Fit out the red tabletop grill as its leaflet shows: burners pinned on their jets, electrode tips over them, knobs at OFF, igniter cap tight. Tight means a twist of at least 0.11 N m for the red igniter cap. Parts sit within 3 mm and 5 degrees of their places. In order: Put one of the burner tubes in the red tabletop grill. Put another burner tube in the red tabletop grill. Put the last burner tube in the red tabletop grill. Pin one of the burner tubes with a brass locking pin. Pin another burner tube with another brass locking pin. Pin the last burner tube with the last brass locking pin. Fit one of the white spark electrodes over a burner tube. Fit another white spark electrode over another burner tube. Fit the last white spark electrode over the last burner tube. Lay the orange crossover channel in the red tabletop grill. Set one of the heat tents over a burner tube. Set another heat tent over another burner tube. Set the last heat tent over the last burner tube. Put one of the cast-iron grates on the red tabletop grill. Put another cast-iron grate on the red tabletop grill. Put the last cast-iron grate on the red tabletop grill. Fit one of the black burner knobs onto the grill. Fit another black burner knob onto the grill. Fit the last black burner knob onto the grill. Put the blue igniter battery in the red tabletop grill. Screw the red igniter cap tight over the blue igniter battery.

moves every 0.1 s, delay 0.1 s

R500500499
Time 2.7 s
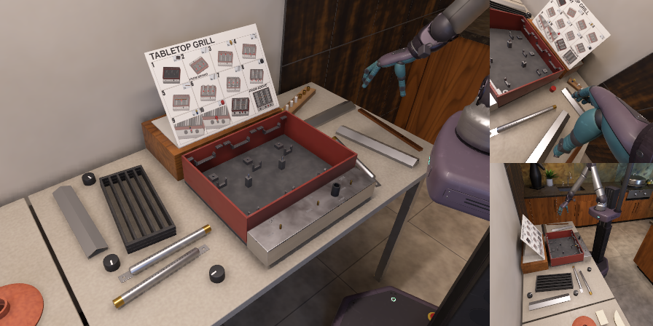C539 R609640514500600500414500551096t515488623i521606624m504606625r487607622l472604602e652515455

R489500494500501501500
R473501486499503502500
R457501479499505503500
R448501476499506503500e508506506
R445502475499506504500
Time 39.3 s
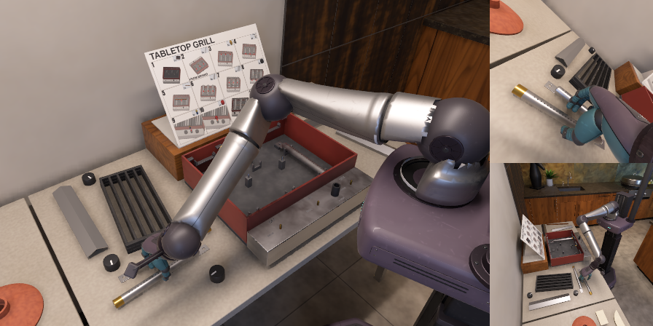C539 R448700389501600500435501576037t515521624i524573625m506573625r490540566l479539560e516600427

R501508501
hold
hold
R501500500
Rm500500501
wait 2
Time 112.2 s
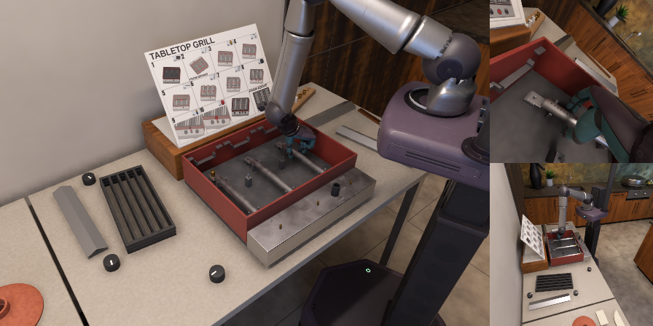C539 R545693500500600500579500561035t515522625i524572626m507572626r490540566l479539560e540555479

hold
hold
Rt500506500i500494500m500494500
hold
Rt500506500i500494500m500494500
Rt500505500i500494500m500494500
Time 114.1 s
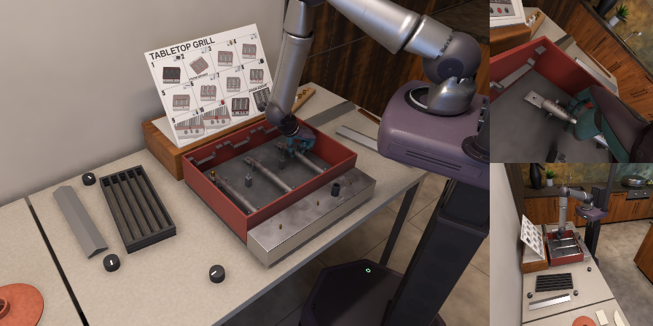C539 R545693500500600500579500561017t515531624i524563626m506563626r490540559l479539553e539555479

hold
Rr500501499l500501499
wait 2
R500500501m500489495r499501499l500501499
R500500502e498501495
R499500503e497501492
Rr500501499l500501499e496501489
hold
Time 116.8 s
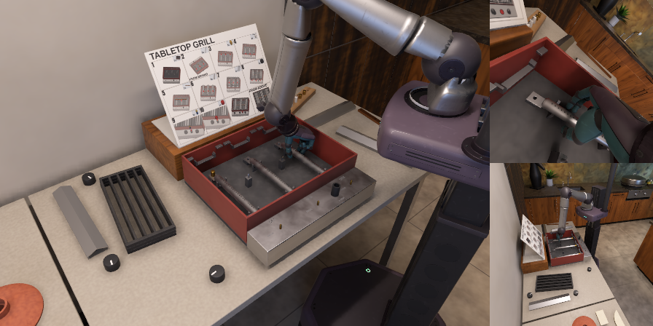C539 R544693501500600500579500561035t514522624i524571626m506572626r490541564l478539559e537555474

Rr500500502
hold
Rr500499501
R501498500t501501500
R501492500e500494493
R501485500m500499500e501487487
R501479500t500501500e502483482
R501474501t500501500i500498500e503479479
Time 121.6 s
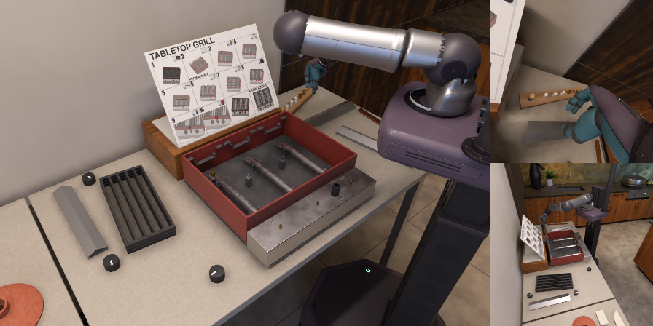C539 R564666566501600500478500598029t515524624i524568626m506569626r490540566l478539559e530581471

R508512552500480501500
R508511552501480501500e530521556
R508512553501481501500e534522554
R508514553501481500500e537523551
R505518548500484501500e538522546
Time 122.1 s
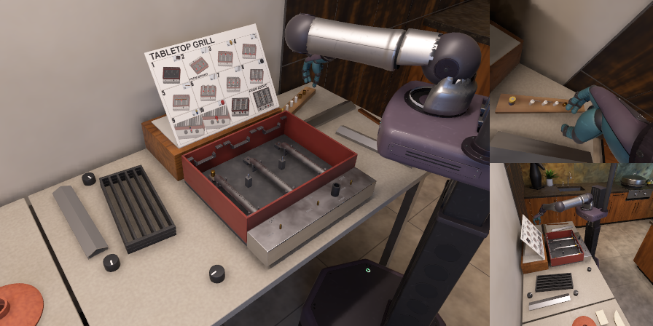C539 R567672589501600500451501587029t515524624i524568626m506569626r490540566l478539559e544591497

R502523543500486501500
R499526538500488501500
R498526537501489501500
R498527536501490501500
R498526535501491501500
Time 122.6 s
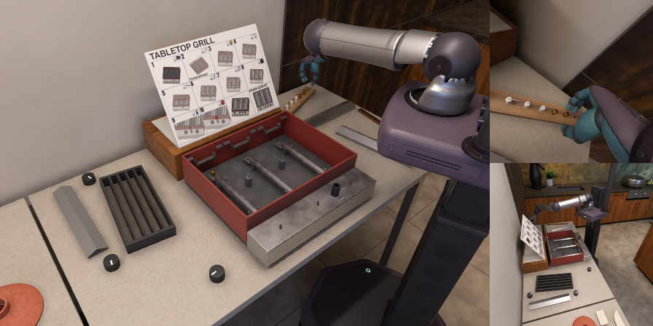C539 R567682607500600499435501576029t515524624i524568626m506569626r490540566l478539559e560600513

R498522525501493501500
R498518513
R498515504
R498513500
R500511499
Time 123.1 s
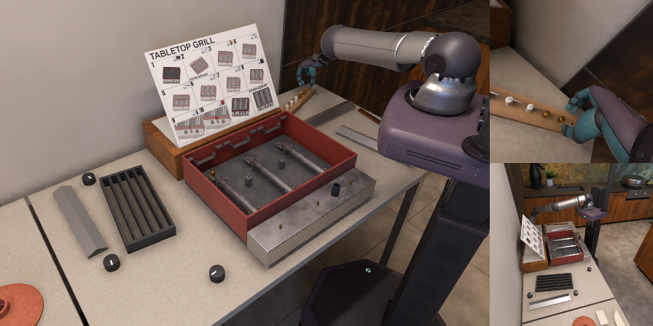C539 R567690615500600499429500571029t515524624i524568626m506569626r490540566l478539559e570606518

R501509499
R501505499
R500502499
hold
hold
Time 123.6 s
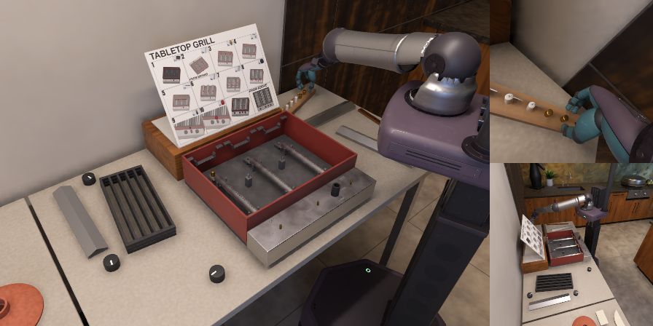C539 R567694615500600500429500571029t515524624i524568626m506569626r490540566l478539559e571608519

hold
hold
hold
R500498497
hold
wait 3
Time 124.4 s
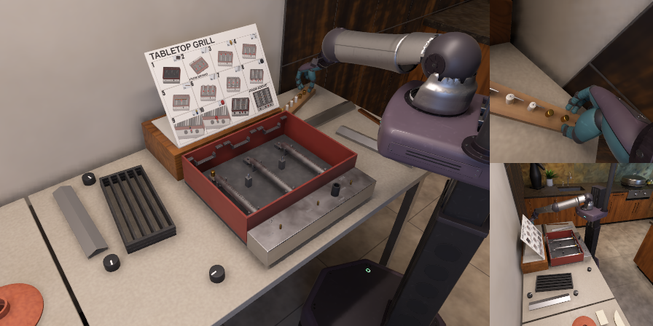C539 R567693615500600500429500571029t515524624i524568626m506569626r490540566l478539559e571607518

R500503499
R500507498
R500509498
R500508497
R500505498
R500503498
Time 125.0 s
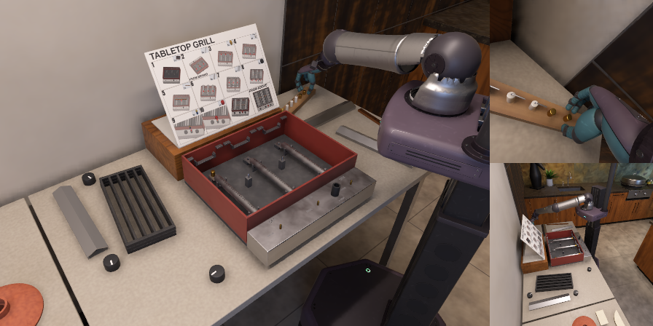C539 R566696614499600500429500571029t515524624i524568626m506569626r490540566l478539559e571609518

hold
hold
hold
Rt500505500i500494500m500494500
hold
Rt500505500i500493500m500494500
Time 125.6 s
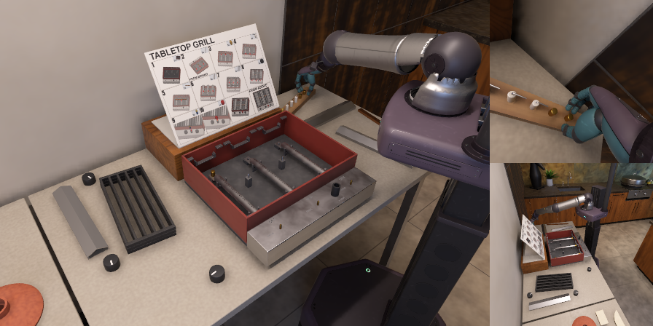C539 R566697614500600500429500571022t515528625i524564626m506565626r490540566l478539559e572609518

Rt500505500i500493500m500494500
Ri500493500m500494500
Rt499505500i500493500m500494500
Rt499505500i500493499m500494499
Rt500505500i500494499m500498499
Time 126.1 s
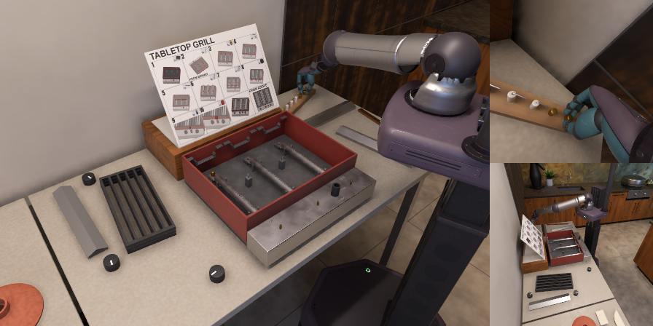C539 R566697614499600500429500571009t515533625i524555626m506558626r490540566l478539559e572609518

Rt500505498i499497498m500496498
Rt501513495i498495497m500493496r500501498l501501498
Rt502515494i498494497m499491496r500500497
Rl501501497
Rr500500497
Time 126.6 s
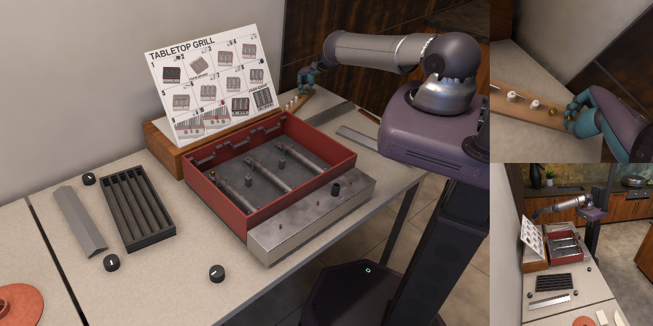C539 R566697614500600500429500571004t516536624i524552625m506557626r490540563l479540557e572609518

Rt501513496m500491496r500500497l500500498
Rl500500498
Rr500500497l500500498
hold
Rr500501497l500501498
hold
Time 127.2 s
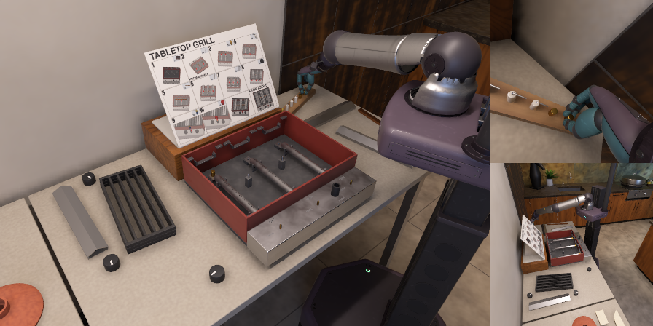C539 R566697614500600500429500571004t516536624i524551625m506557626r490540559l479540554e572609518

R500497499
R500494499r499501498l500501498
R500491499
R501489499
R501488499i499496499m499490496r500502499
R501488499
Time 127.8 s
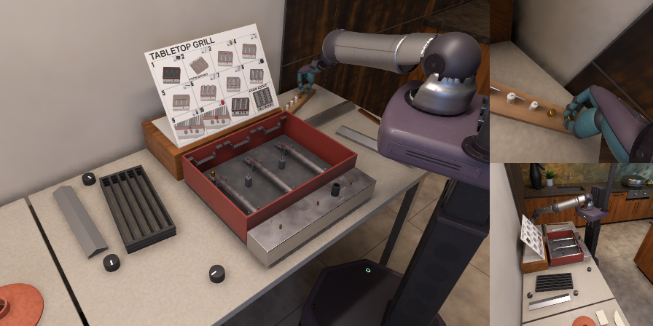C539 R566695614499600500429500571004t516536624i524551625m506557626r490541556l478542551e571608518

R500485498
R501480496e490492496
R501477494
R501478494
R501483495
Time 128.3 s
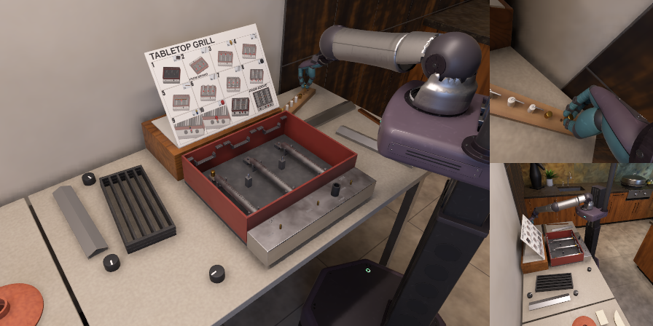C539 R566688613499600500429500571003t516536624i524551625m505557626r490543556l478542551e567604517

R502489497
Rt499513495m500490494
hold
hold
hold
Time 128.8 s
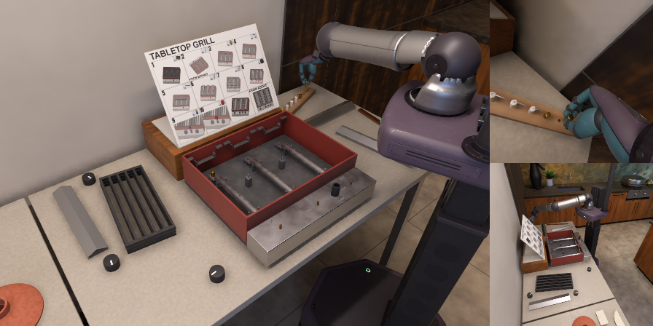C539 R567685613499600500429500571003t515536624i524551625m505557625r490543556l478542551e565602516

hold
Re501490502
Re504480506
Re508471510
Re511467512
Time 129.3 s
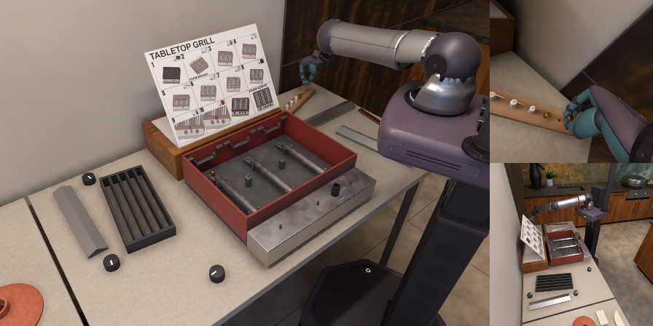C539 R567685613500600500430500571003t515536624i524551625m505557625r490543556l478542551e566601517

Rt500514495i498495498m500489495e513469511
Ri498496498e514470512
Rt499512496m500490495e517472511
Re520471512
R500495495500501500500i499496499
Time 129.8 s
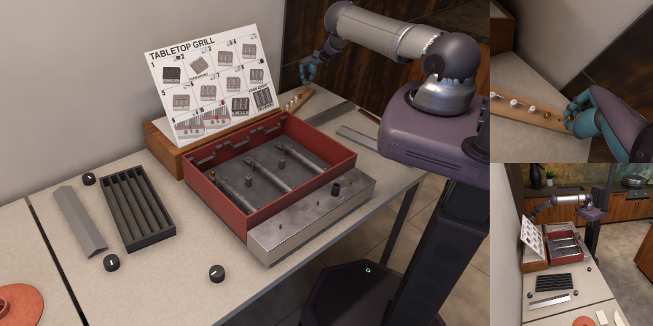C539 R567685613500600500430500571003t515536624i523551625m506557626r490543556l478542551e570590521

R500484482500505500500t500515495m500488494e507451500
R498473466500510500500t500513496m500489495e496433490
R498464454500513500500
R498463447500515499500t500515495i499496498
R499462446499515499500t501517494i499495498m499487494
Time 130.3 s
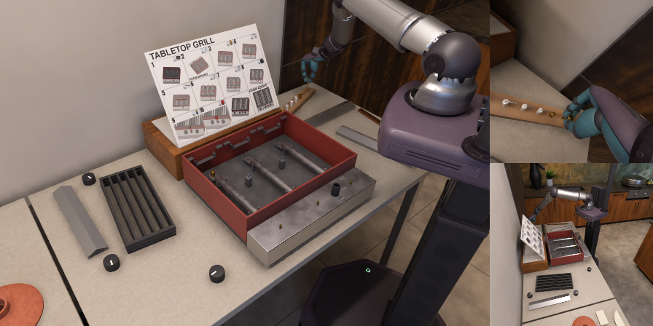C539 R567675601499600501439499579003t515536624i523551625m506557626r490543556l478542551e570564518

R499464446499516499500t501519493m499486493
R497471445499516499500i498494498
R494479444500517499500t501519493m500485493
R491486443500518500500e471472455
R490489442500518500500e469478451
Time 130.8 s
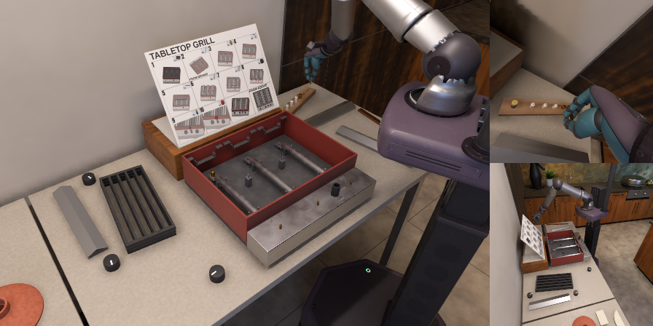C539 R564665579500600501459499591003t515536624i523550625m507557626r490543556l478542551e561546502

R490489442499518500500e469481448
R490489441499517499500m498486492e471483445
R490489442499517499500
R489490442500517500500
R489491443500518500500m498485492
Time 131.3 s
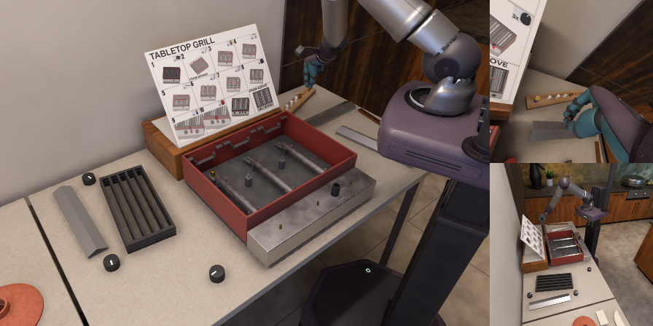C539 R559660556500600500482500598003t515536624i523550625m507557626r490543556l478542551e548539479

R487492444500518500500
R481495449500519500500
R475499454500520500500i500497499m502484492
R470502457500520500500
R469503458499521499500t497515494m501485493
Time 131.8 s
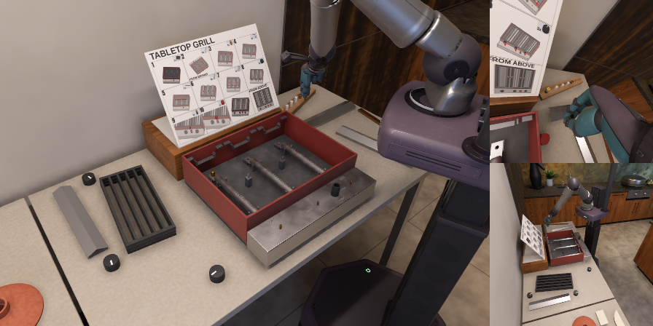C539 R552659538500600501506499600000t517540623i523547624m506559626r490543556l478542551e543537460

R469504458499521499500i499500500
R468504458499521500500i500502501m496482491e497505460
R468504458500521500500t498514494i498495497m500481490e498506464
R466503459500521500500e499507468
R466503459500521500500e498508472
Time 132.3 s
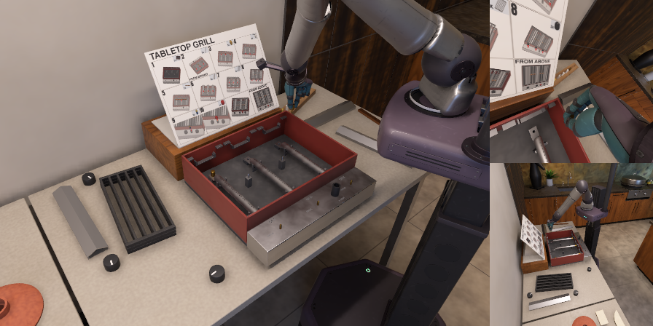C539 R539660521500600500535500594000t516540623i522546624m503557626r490543556l478542551e540539441

R464504460500520500500t497514494
R460509463500519499500
R455513466500517499500
R453517469501516499500t496514494m503483490
R452518469501515499500
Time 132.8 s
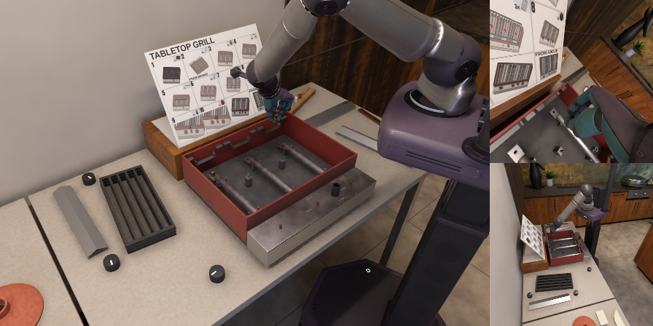C539 R520664505501600501560498580000t516539623i522546623m502556626r490543556l478542551e537547430

R453518471501515499500t501517493m504489494
R456518474501514499500
R469524483501510500500t504512495m502498500
R483529491500506500500
R494533498t500496503i502503502m501501503r500497511l501497509
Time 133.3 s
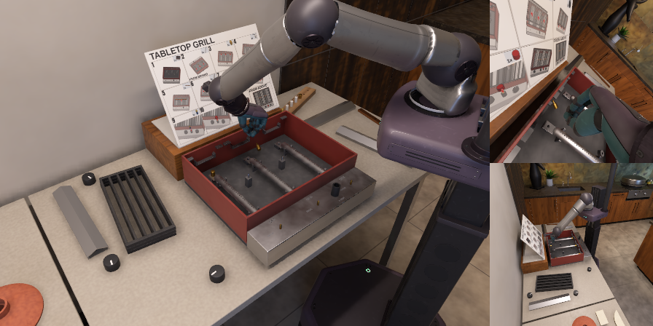C539 R505672496503600503573496569000t515545621i522548624m506549622r490543556l478542551e532559429

R499533501
R500529501t500498503r500498509
R501522501t499499500i500499499
R500514501t500508497i498494498m499496498r500500498l500501499
Rt501516493i497491496m499492496r500500497l500500497
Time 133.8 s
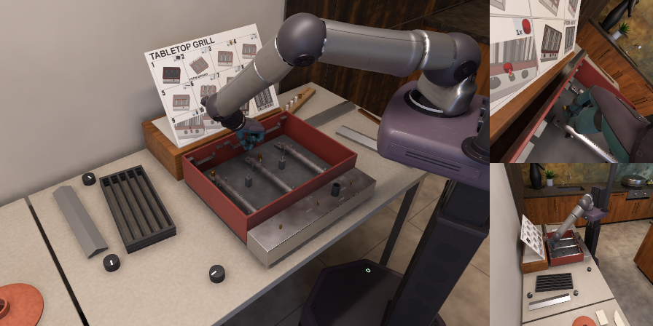C539 R504684496503600502574496568000t516542624i524551625m507550625r490540566l479539560e529569431

Rt501519492i497490496m499491495r500500497l501500497
Rr500500497l501500497
Rr500500497
Rr500500497l500500498
Rr500500497l500500498
Rl500500498
Rr500501497l500501498
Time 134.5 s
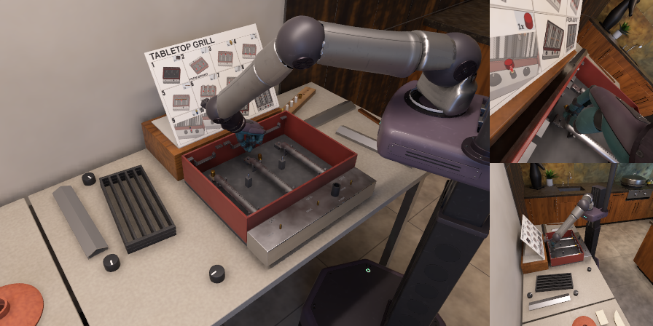C539 R504685496503600502574496568000t516545623i524550625m507548624r490540559l479539554e529571432

Rl500501498
Rr500501498
R502500501r500501498l500501499
Rl500501499
R502500502r500501499
Rr499502499l500501499
hold
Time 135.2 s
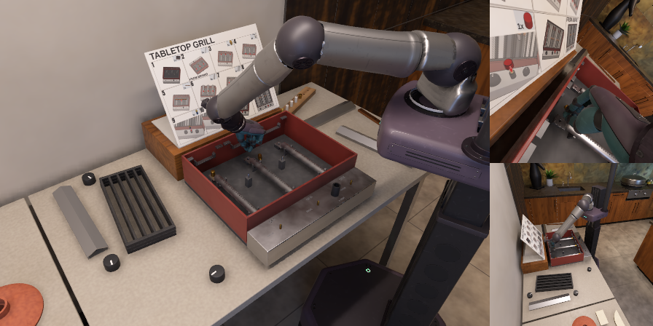C539 R504685496503600502574496568000t516545623i524550625m507548624r490542556l479541551e529571432

hold
R503498500500501500500
R508491502500506501500
R515483504499513501500
R520476506499519502500
R522474507498521502500
R519477506499518502500
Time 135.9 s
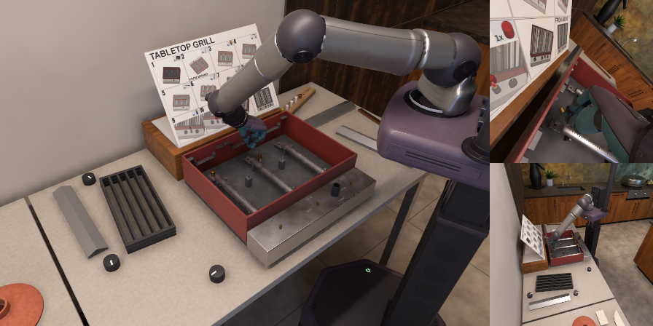C539 R507681497502600501580497559000t516545623i524550625m507548624r490543556l478542551e529567433

R516481505499514501500
R511487503499510501500
hold
R504496502
hold
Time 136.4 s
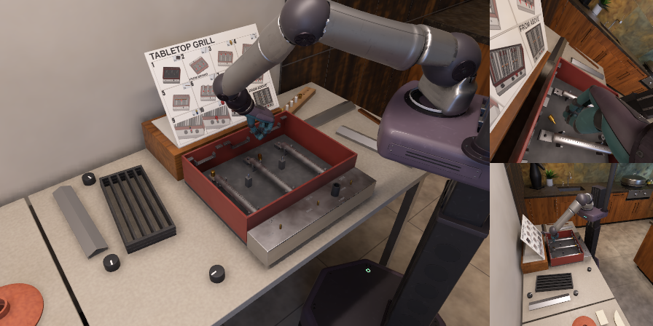C539 R513674499500600500590500543000t516545623i524550625m507548624r490543556l478542551e530561437

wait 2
Rm499496498
Rt500509497i499499500m499494495
Rt499488503i500518504m498489483r500499502l500500501
Rt498466505i497538503m498488466r500500503
Rt496450502i494545500m500494459r500498507l501498505
Rt499460500i493534497m501505468r500498508l501497506
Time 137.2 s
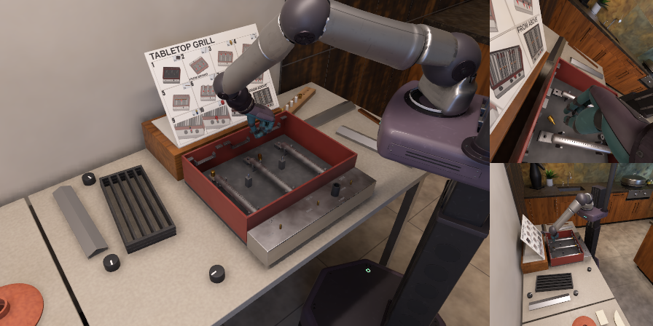C539 R513674499500600500591500542002t516535626i524566629m504538608r490542557l478542551e531560437

Rt501471495i495521495m501506485l500498504
Rt501485496i496512496m501503496r500499503
Rm501502497r500500502l500500502
hold
Rt500499500m500501498
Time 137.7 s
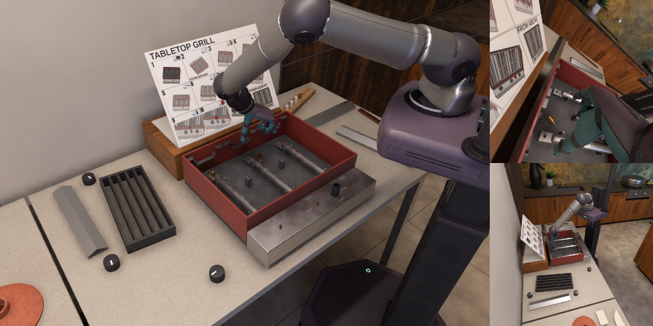C539 R513674499500600500591500542070t515489623i516605624m506542576r490540565l478539557e531560437

Rl501500501
Rl501500501
hold
Rl500500501
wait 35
R502500500501501500500t500501500i500498501
R502504502503505501500t500504501i500491502
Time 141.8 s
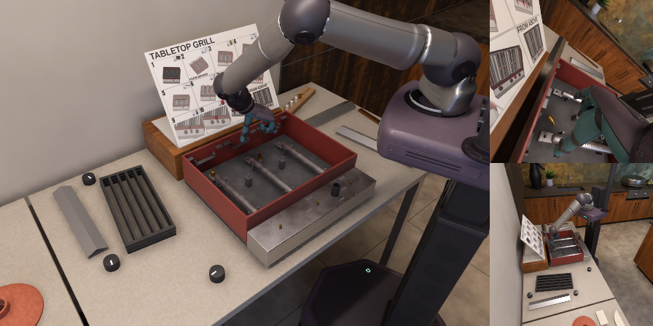C539 R513674499500600500591500542072t515488623i515606624m506543574r490540566l479539560e531560437

R503508503505510501500t500510501i500486502
R503512504507514502500t500516501i500485501
R503513505508516502500i500489500
R503514504509517503500t500512500i500490500
R503513504509516503500t500513500i500489500
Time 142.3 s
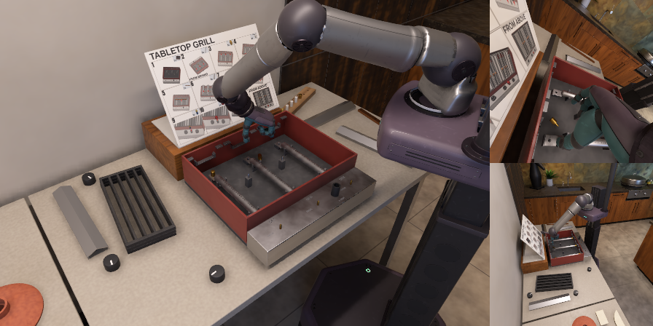C539 R513677500499600507595499530048t515503625i515589626m506543574r490540566l479539560e529565437

R504514503509516503500t500513500i500489500
R503513503508515502500t500511500i500489500
R503514502506511502500t500509500
R502515502503507501500t500509500i500494500
R502516501t500499500
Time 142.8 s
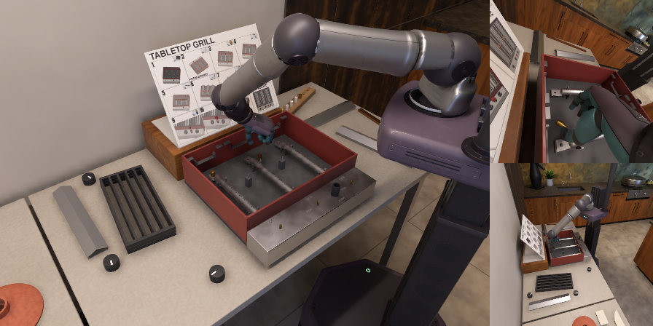C539 R514683502499598519600500509024t515519625i515573626m506543574r490540566l479539560e528572437

R502517500t501505499i501490498m500500498r500500498l500500499
R502517500t500501499i500497499m500501500r501500500l501500500
R501516500t500509498i500492498m500500499r500500498l500500499
R501514501t500502501i499502501m500500501r500500501l500500501
R501511501t500504500i500496500r499500500l500500499
